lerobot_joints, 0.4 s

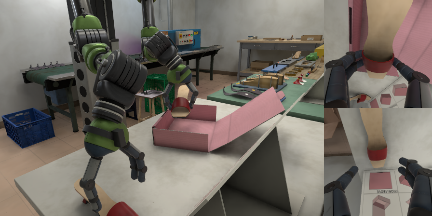R joints 28 34 56 -35 -68 -106, 625 -573 906, 14 -1 -99, 5 100 0, 92, tips 0 -55 145, 12 55 147, -12 54 147. L joints -47 21 81 -39 -85 -109, 510 -138 934, 6 -4 -100, 90 42 4, 59, tips 0 38 145, 12 -39 147, -12 -37 146. Torso joints 714. Base. Camera 924 -817 1213, -56 76 -34, 81 58 -4
{"right_j1.pos": 28.4, "right_j2.pos": 34.1, "right_j3.pos": 56.1, "right_j4.pos": -35.1, "right_j5.pos": -67.9, "right_j6.pos": -105.6, "right_grip.pos": 73, "right_thumb_x.pos": 0.0, "right_thumb_y.pos": -54.9, "right_thumb_z.pos": 145.4, "right_index_x.pos": 11.5, "right_index_y.pos": 54.6, "right_index_z.pos": 146.6, "right_middle_x.pos": -11.5, "right_middle_y.pos": 54.3, "right_middle_z.pos": 146.6, "left_j1.pos": -47.3, "left_j2.pos": 21.4, "left_j3.pos": 80.6, "left_j4.pos": -39.2, "left_j5.pos": -84.8, "left_j6.pos": -108.8, "left_grip.pos": 47, "left_thumb_x.pos": 0.0, "left_thumb_y.pos": 37.8, "left_thumb_z.pos": 144.6, "left_index_x.pos": 11.5, "left_index_y.pos": -38.8, "left_index_z.pos": 146.6, "left_middle_x.pos": -11.5, "left_middle_y.pos": -37.2, "left_middle_z.pos": 146.4, "t1.pos": 714.0, "forward.pos": 0.0, "left.pos": 0.0, "turn_left.pos": 0.0}

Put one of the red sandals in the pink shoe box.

{"right_j1.pos": 28.4, "right_j2.pos": 34.1, "right_j3.pos": 56.1, "right_j4.pos": -35.1, "right_j5.pos": -67.9, "right_j6.pos": -105.6, "right_grip.pos": 73, "right_thumb_x.pos": 0.0, "right_thumb_y.pos": -55.2, "right_thumb_z.pos": 145.4, "right_index_x.pos": 11.5, "right_index_y.pos": 54.6, "right_index_z.pos": 146.8, "right_middle_x.pos": -11.5, "right_middle_y.pos": 55.0, "right_middle_z.pos": 146.4, "left_j1.pos": -46.6, "left_j2.pos": 21.3, "left_j3.pos": 76.3, "left_j4.pos": -38.2, "left_j5.pos": -81.6, "left_j6.pos": -106.1, "left_grip.pos": 35, "left_thumb_x.pos": 0.0, "left_thumb_y.pos": 2.7, "left_thumb_z.pos": 134.5, "left_index_x.pos": 11.5, "left_index_y.pos": -9.0, "left_index_z.pos": 139.4, "left_middle_x.pos": -11.5, "left_middle_y.pos": -7.1, "left_middle_z.pos": 138.5, "t1.pos": 714.0, "forward.pos": 0.0, "left.pos": 0.0, "turn_left.pos": 0.0}
